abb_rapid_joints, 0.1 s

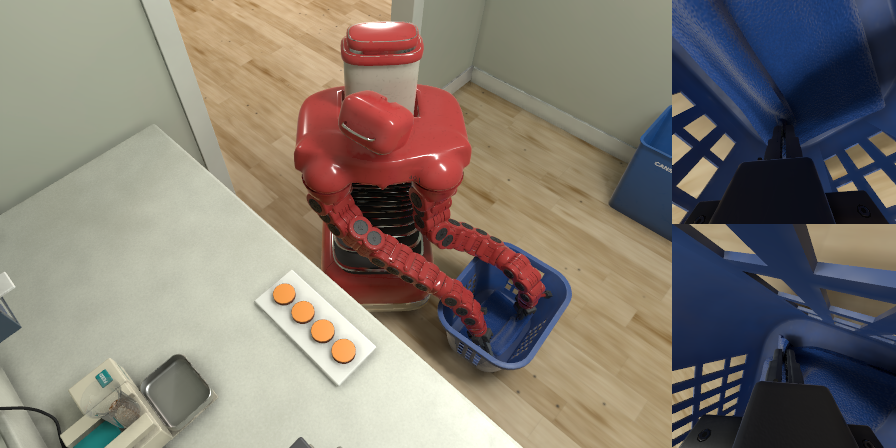R joints -48 22 -8 -1 -22 -11 107, 450 411 52, 32 39 -86, -41 -76 -50, 4. L joints 33 5 28 20 49 -32 -112, 293 566 38, -3 9 -100, -95 -32 0, 4. Torso joints 24. Camera 1107 -83 1846, -58 -4 -81, -1 100 -5
T_ROB_R: MoveAbsJ [-48.4,22.1,-8.4,-1.1,-21.6,-11.4,106.7], vmax, fine, tool0;
T_ROB_R: g_MoveTo 4.5;
T_ROB_L: MoveAbsJ [32.8,4.6,27.8,20.2,48.8,-32.1,-112.3], vmax, fine, tool0;
T_ROB_L: g_MoveTo 4.4;
Set_torso [23.7];

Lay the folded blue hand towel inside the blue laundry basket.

T_ROB_R: MoveAbsJ [-46.1,22.0,-9.7,-1.2,-23.3,-11.4,107.8], vmax, fine, tool0;
T_ROB_R: g_MoveTo 18.5;
T_ROB_L: MoveAbsJ [32.7,4.7,27.8,20.2,48.7,-32.1,-112.4], vmax, fine, tool0;
T_ROB_L: g_MoveTo 18.4;
